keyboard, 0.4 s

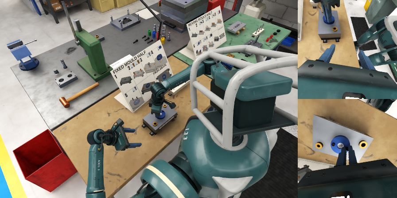R 24 862 589, 0 100 0, -25 0 -97, 9. L -90 808 416, 71 64 31, 40 0 -92, 73. Base. Camera 948, -2 77 63, 100 3 0

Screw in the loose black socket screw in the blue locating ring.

R> a1 e46 x4
